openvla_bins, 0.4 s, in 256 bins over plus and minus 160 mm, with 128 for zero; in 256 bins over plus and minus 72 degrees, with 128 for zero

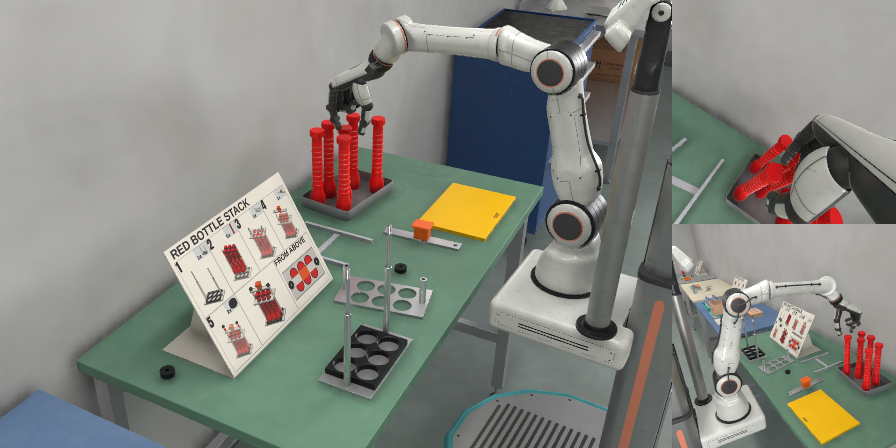R 37 -266 2042, 2 87 49, -84 -25 48, 30, tips 22 31 177, 22 103 178, 9 62 105, -14 57 94, -30 56 85. Base. Camera 1052, 0 -87 -49

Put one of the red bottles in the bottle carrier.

119 131 129 128 128 128 60 128 128 128 128 128 128 128 128 128 128 128 128 128 128 128 128 128 128
